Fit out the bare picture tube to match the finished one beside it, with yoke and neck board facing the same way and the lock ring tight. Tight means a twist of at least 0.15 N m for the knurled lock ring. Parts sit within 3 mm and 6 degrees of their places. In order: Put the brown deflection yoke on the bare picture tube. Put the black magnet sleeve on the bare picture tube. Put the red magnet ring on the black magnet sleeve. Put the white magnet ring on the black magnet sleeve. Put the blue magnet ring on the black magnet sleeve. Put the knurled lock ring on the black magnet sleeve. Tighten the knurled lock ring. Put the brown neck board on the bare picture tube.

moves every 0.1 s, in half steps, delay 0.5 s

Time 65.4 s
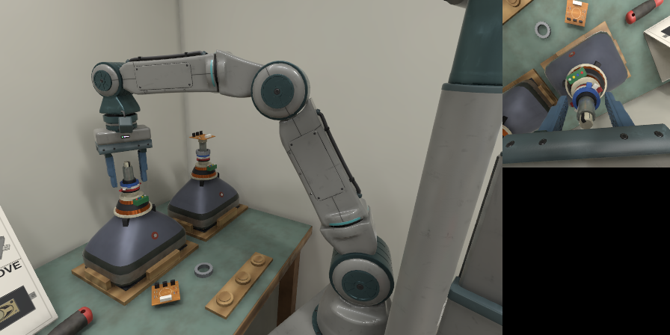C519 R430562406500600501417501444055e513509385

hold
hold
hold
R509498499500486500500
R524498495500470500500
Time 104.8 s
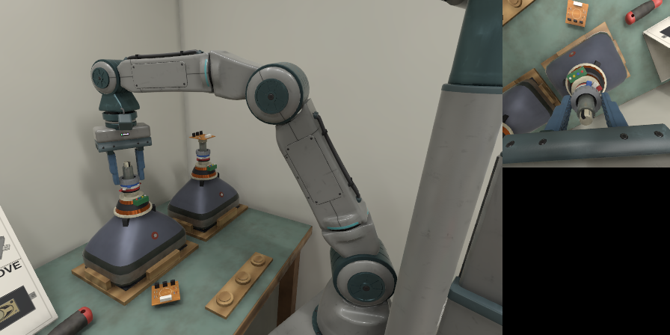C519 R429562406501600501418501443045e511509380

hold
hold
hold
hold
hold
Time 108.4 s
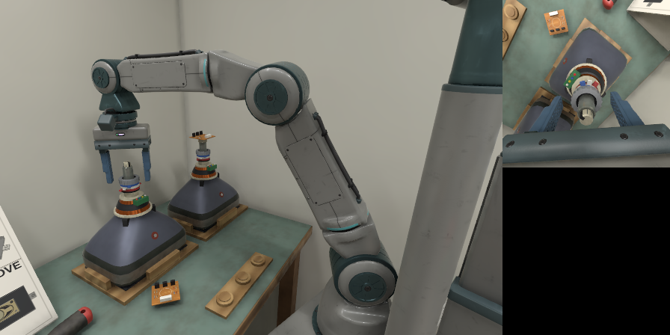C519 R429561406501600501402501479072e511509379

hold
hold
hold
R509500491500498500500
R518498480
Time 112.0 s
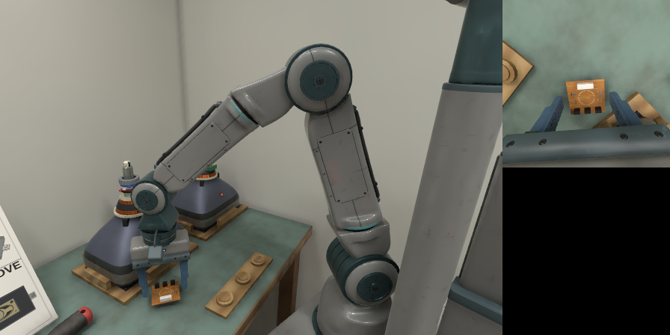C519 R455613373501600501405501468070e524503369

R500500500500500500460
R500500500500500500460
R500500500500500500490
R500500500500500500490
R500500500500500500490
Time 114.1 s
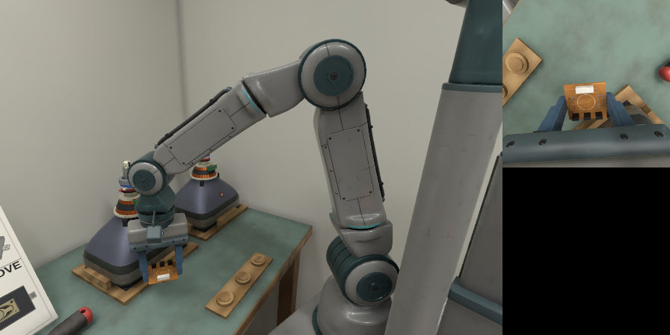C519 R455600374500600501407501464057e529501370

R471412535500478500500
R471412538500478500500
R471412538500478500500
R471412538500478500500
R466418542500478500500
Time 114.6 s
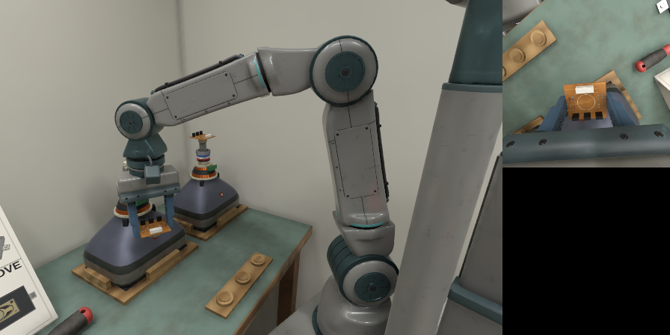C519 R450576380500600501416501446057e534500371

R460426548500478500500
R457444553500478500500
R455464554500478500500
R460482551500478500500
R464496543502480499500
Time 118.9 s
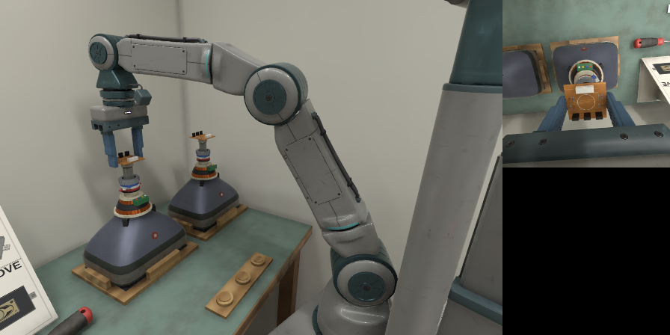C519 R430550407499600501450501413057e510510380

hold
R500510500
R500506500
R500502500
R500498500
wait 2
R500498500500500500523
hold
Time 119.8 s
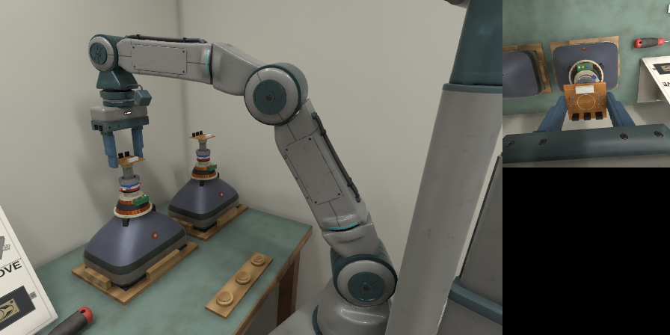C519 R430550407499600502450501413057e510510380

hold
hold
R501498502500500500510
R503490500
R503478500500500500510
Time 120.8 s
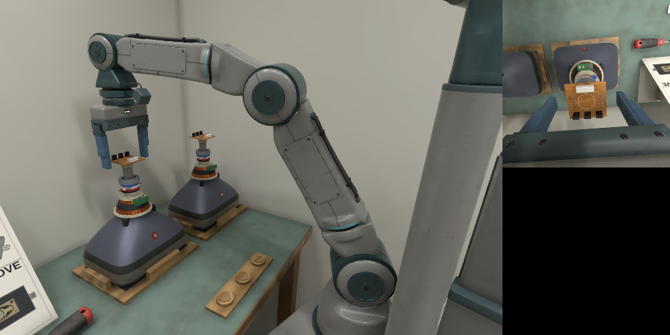C519 R430549407500600501450501413090e510510380

R594468473
R601482470
R598484469
R585486474
R569488480
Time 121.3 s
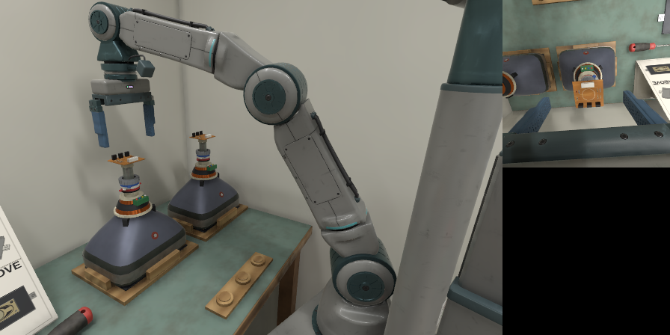C519 R435535405500600502450501413110e512509380

R548492485
R532494490
R514498495
hold
hold
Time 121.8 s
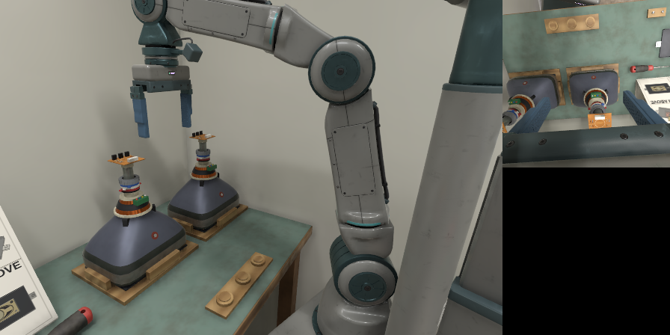C519 R459529398499600502450501413110e538499374

hold
hold
hold
hold
hold
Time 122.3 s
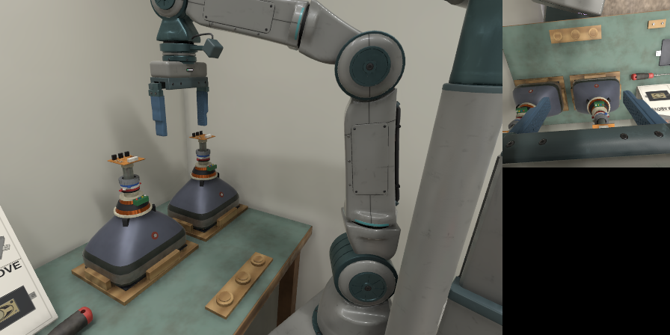C519 R467528396500600502450501413110e545498373

hold
hold
hold
hold
hold
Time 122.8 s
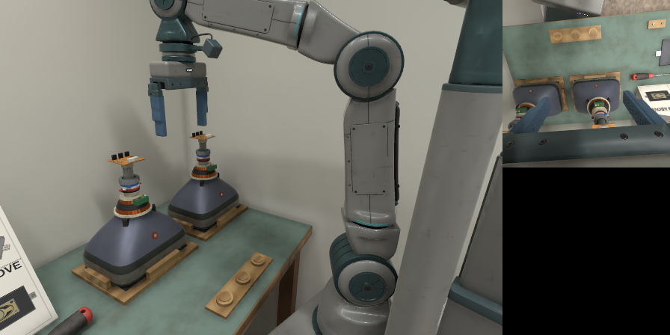C519 R467528396500600502450501413110e545498373

hold
hold
hold
hold
hold
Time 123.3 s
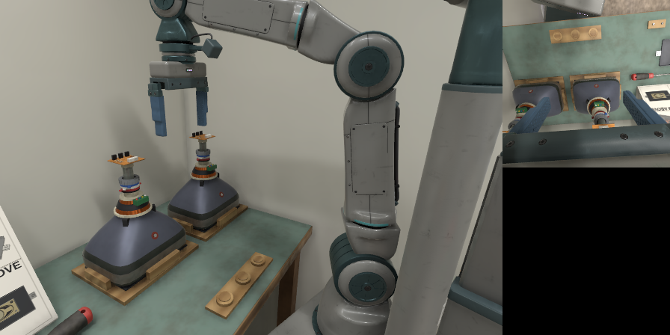C519 R467528396500600502450501413110e545498373

done
